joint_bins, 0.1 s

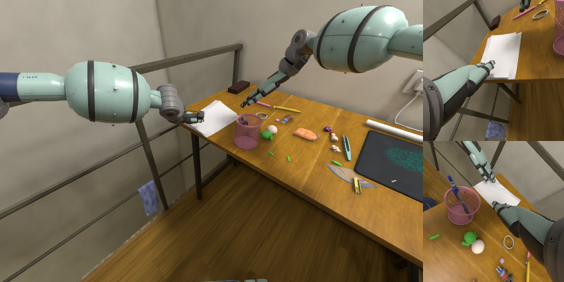R joints 116 29 -128 59 -43 65 138, 664 -236 831, -14 -22 -97, 52 82 -26, 30, tips 55 104 74, 27 143 97, 4 154 102, -17 145 98. L joints 108 24 -116 94 67 -54 74, 629 58 743, 0 0 -100, -99 15 0, 31, tips 56 -104 75, 27 -146 94, 4 -153 103, -18 -142 100. Torso joints 167. Camera 132 -4 1124, 78 -3 -63, -4 -100 0

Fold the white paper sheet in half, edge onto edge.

128 128 128 128 128 128 128 77 128 128 128 128 128 128 128 128 128 128 128 128 132 128 129 128 133 126 124 78 128 128 128 128 128 128 128 128 128 128 128 128 128
